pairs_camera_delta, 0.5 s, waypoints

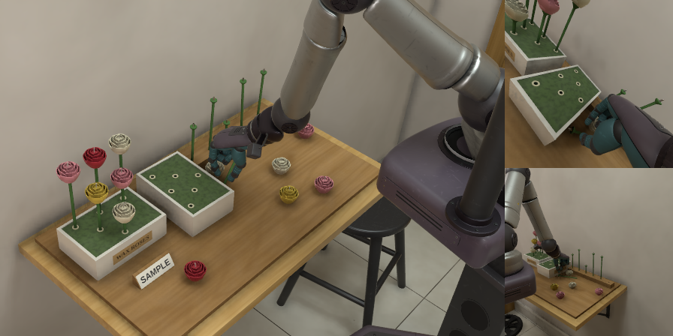R -61 12 1535, -13 74 66, -90 -37 23, 7, tips 15 31 125, 16 62 126, 6 44 74, -10 40 66, -21 39 60. Base. Camera 1848, 7 -76 -65

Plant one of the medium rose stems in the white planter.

position x=-2 y=+26 z=+27 rotation rx=+0.0 ry=+0.0 rz=+0.0 grip=+1 thumb thumb_x=+0 thumb_y=+0 thumb_z=+0 index index_x=+0 index_y=+0 index_z=+0 middle middle_x=+0 middle_y=+0 middle_z=-1 ring ring_x=+0 ring_y=+0 ring_z=+0 little little_x=+0 little_y=+0 little_z=+0
